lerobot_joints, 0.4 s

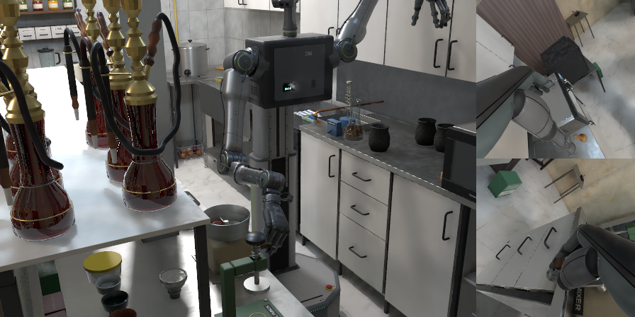R joints 16 16 86 -7 -64 -2, 668 -439 883, 0 -40 -91, 100 1 0, 0, tips 19 44 148, 20 60 148, 7 54 74, -12 51 67, -26 50 60. L joints 22 143 115 132 -56 25, 445 407 1588, 0 0 -100, -100 0 0, 114, tips 18 13 147, 25 -124 148, 5 -124 149, -15 -125 145, -33 -123 122. Torso joints 922. Camera 2056 -1170 1775, -86 39 -33, 42 91 -3
{"right_j1.pos": 16.0, "right_j2.pos": 16.4, "right_j3.pos": 86.0, "right_j4.pos": -6.6, "right_j5.pos": -64.5, "right_j6.pos": -1.7, "right_grip.pos": 0, "right_thumb_x.pos": 19.5, "right_thumb_y.pos": 43.6, "right_thumb_z.pos": 147.5, "right_index_x.pos": 20.4, "right_index_y.pos": 60.1, "right_index_z.pos": 148.2, "right_middle_x.pos": 7.5, "right_middle_y.pos": 53.7, "right_middle_z.pos": 73.6, "right_ring_x.pos": -11.9, "right_ring_y.pos": 50.8, "right_ring_z.pos": 66.9, "right_little_x.pos": -26.2, "right_little_y.pos": 49.8, "right_little_z.pos": 60.5, "left_j1.pos": 21.6, "left_j2.pos": 143.4, "left_j3.pos": 114.7, "left_j4.pos": 132.2, "left_j5.pos": -55.8, "left_j6.pos": 25.3, "left_grip.pos": 100, "left_thumb_x.pos": 17.9, "left_thumb_y.pos": 12.6, "left_thumb_z.pos": 147.0, "left_index_x.pos": 25.1, "left_index_y.pos": -124.1, "left_index_z.pos": 148.4, "left_middle_x.pos": 4.8, "left_middle_y.pos": -124.5, "left_middle_z.pos": 149.1, "left_ring_x.pos": -14.9, "left_ring_y.pos": -125.3, "left_ring_z.pos": 144.7, "left_little_x.pos": -33.4, "left_little_y.pos": -122.9, "left_little_z.pos": 122.4, "t1.pos": 922.1}

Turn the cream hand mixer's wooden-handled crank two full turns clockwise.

{"right_j1.pos": 16.5, "right_j2.pos": 11.8, "right_j3.pos": 90.6, "right_j4.pos": -11.0, "right_j5.pos": -69.8, "right_j6.pos": -2.3, "right_grip.pos": 12, "right_thumb_x.pos": 18.8, "right_thumb_y.pos": 30.6, "right_thumb_z.pos": 147.5, "right_index_x.pos": 18.4, "right_index_y.pos": 77.6, "right_index_z.pos": 149.1, "right_middle_x.pos": 7.5, "right_middle_y.pos": 52.0, "right_middle_z.pos": 81.2, "right_ring_x.pos": -11.9, "right_ring_y.pos": 48.6, "right_ring_z.pos": 74.6, "right_little_x.pos": -25.6, "right_little_y.pos": 47.6, "right_little_z.pos": 66.3, "left_j1.pos": 21.6, "left_j2.pos": 143.3, "left_j3.pos": 114.7, "left_j4.pos": 132.2, "left_j5.pos": -55.8, "left_j6.pos": 25.3, "left_grip.pos": 100, "left_thumb_x.pos": 17.9, "left_thumb_y.pos": 12.6, "left_thumb_z.pos": 147.0, "left_index_x.pos": 25.1, "left_index_y.pos": -124.1, "left_index_z.pos": 148.4, "left_middle_x.pos": 4.8, "left_middle_y.pos": -124.5, "left_middle_z.pos": 149.1, "left_ring_x.pos": -14.9, "left_ring_y.pos": -125.3, "left_ring_z.pos": 144.7, "left_little_x.pos": -33.4, "left_little_y.pos": -122.9, "left_little_z.pos": 122.4, "t1.pos": 922.1}
